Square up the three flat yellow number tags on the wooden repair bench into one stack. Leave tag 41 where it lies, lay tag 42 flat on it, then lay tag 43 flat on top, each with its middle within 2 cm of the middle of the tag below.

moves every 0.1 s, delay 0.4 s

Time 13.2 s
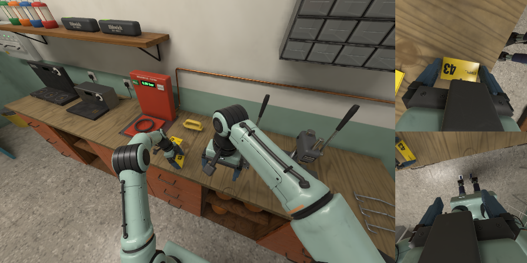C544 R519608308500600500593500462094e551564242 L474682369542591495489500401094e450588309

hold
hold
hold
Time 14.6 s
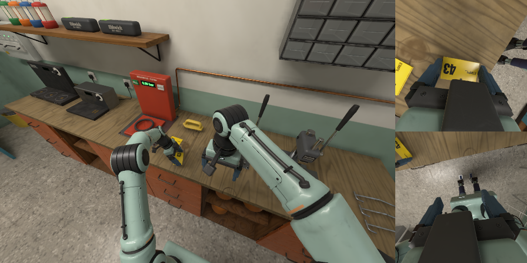C544 R519608308500600500593500462094e551564242 L474677373542591500500500400089e450587308

L487494553500461500500
L487495552500461500500
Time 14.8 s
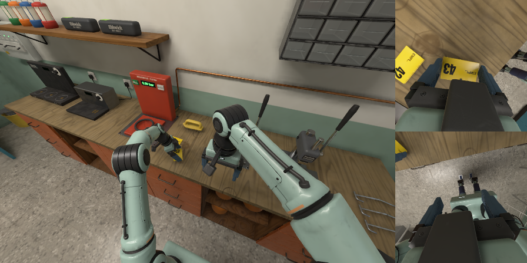C544 R519608308500600500593500462094e551564242 L472674379541591507519499402089e450587308

L487496551501461500500
L488497548501462500500
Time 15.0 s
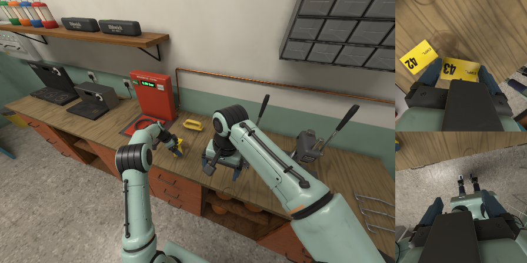C544 R519608308500600500593500462094e551564242 L470673387539591516539500408089e452589310

L489499540501466500500
L492501532500473500500
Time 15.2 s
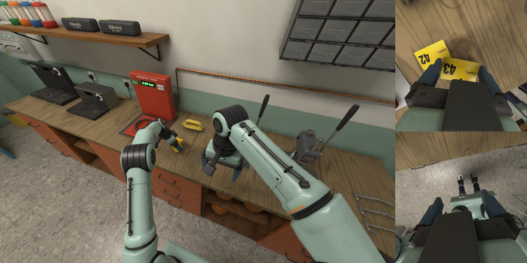C544 R519608308500600500593500462094e551564242 L468672396535591524557500418089e454592312

L495504521500483500500
L497505511500491500500
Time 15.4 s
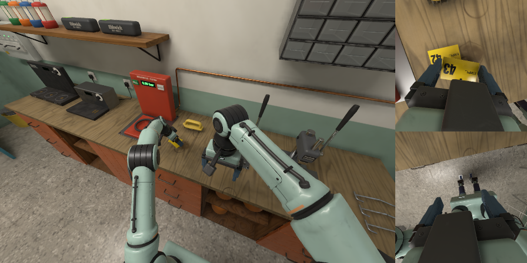C544 R519608308500600500593500462094e551564242 L466671404529591530573500431089e457596315

hold
hold
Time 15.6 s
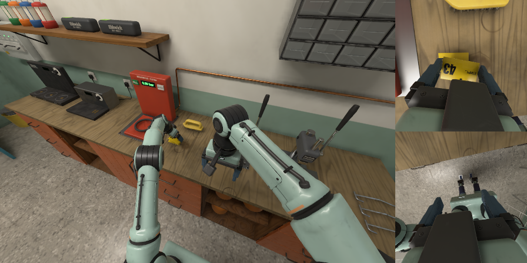C544 R519608308500600500593500462094e551564242 L464671411522591535585500447089e459600317

L500501500
hold
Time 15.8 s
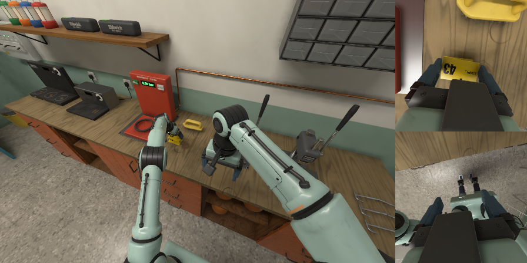C544 R519608308500600500593500462094e551564242 L463671415518591538591500458089e461604319

hold
L499508499
